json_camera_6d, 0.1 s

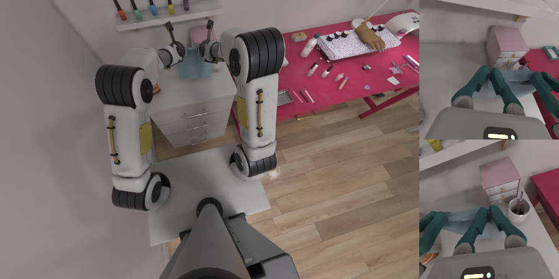R -31 -457 681, -20 -64 74, 97 -21 8, 2. L -135 -448 677, 6 -66 75, 100 6 -2, 2. Camera 675, 0 -36 -93
{"right": {"position": [-0.031, -0.457, 0.681], "rotation": [-0.104, -0.735, -0.670, 0.973, -0.213, 0.083], "gripper": 0.002}, "left": {"position": [-0.135, -0.448, 0.677], "rotation": [0.032, -0.746, -0.665, 0.998, 0.060, -0.020], "gripper": 0.002}}

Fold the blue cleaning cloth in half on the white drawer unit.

{"right": {"position": [-0.031, -0.453, 0.690], "rotation": [-0.103, -0.734, -0.671, 0.974, -0.213, 0.084], "gripper": 0.000}, "left": {"position": [-0.135, -0.445, 0.686], "rotation": [0.032, -0.745, -0.666, 0.998, 0.061, -0.021], "gripper": 0.000}}
